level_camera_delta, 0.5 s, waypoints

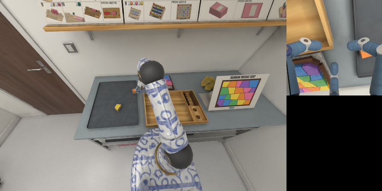R -3 670 563, 0 100 2, -78 -1 63, 53, tips 0 -35 137, 30 18 136, -30 17 136. Base. Camera 744, 0 79 61, 100 0 0

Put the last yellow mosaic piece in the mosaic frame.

R323510400498527501501t500500501i500500500m500500500
